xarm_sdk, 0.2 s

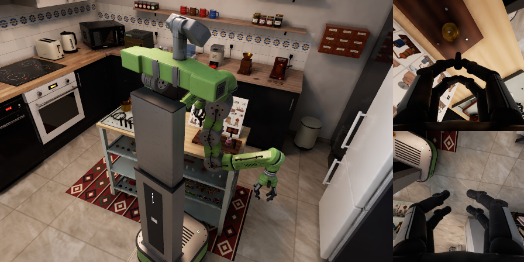R 151 -499 92, -9 -4 -100, 43 -90 0, 31, tips 18 -24 147, 18 23 146, -18 24 147, -18 -24 146. L 467 150 160, -1 2 -100, -91 42 2, 8, tips 19 11 146, 18 -13 147, -18 -5 144, -18 5 145. Base. Camera -802 -678 1109, 68 46 -58, 59 -81 6
right.set_servo_cartesian([151.0, -498.8, 92.2, 180.0, 5.6, 25.5])
right.set_gripper_position(209)
right.move_thumb(18.3, -23.6, 146.5)
right.move_index(18.4, 23.4, 146.3)
right.move_middle(-18.4, 23.9, 146.8)
right.move_ring(-18.4, -23.6, 146.4)
left.set_servo_cartesian([467.0, 149.9, 160.5, 179.1, 0.8, -115.0])
left.set_gripper_position(51)
left.move_thumb(19.0, 10.7, 146.3)
left.move_index(18.4, -13.0, 146.5)
left.move_middle(-18.4, -4.6, 144.5)
left.move_ring(-18.4, 4.6, 144.6)
base.move(0.0, 0.0, 0.0)

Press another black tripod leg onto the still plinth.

right.set_servo_cartesian([151.1, -498.5, 92.1, 180.1, 5.6, 25.5])
right.set_gripper_position(208)
right.move_thumb(18.3, -23.2, 146.5)
right.move_index(18.4, 22.7, 146.2)
right.move_middle(-18.4, 23.8, 146.9)
right.move_ring(-18.4, -23.9, 146.5)
left.set_servo_cartesian([471.8, 86.2, 161.2, 179.7, 0.5, -121.5])
left.set_gripper_position(0)
left.move_thumb(18.8, -19.8, 127.6)
left.move_index(18.4, 30.6, 116.7)
left.move_middle(-18.4, 31.3, 117.6)
left.move_ring(-18.4, -31.3, 117.7)
base.move(-0.1, 0.1, 0.0)
